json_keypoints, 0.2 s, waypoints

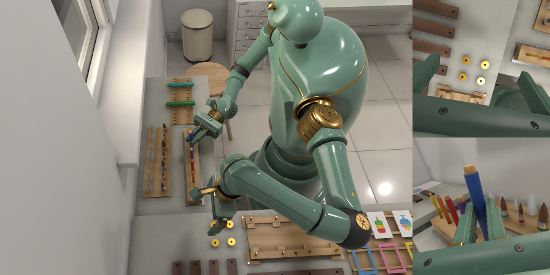R 488 111 853, 70 71 0, 71 -70 0, 15. L 445 443 982, 31 0 -95, 1 -100 0, 110. Base. Camera 483 788 1809, -4 -58 -81, -100 7 0
{"right": {"points": [403.8, 25.3, 853.0, 476.0, 122.7, 853.3, 500.5, 98.4, 853.3]}, "left": {"points": [408.5, 442.8, 1096.5, 445.5, 377.9, 982.3, 444.7, 507.9, 982.2]}, "base": [0.0, 0.0, 0.000]}

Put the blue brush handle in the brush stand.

{"right": {"points": [403.6, 25.1, 844.6, 480.9, 117.4, 844.4, 495.1, 103.3, 844.4]}, "left": {"points": [408.2, 442.9, 1096.1, 445.2, 378.1, 981.9, 444.5, 508.1, 981.8]}, "base": [0.0, 0.1, 0.000]}
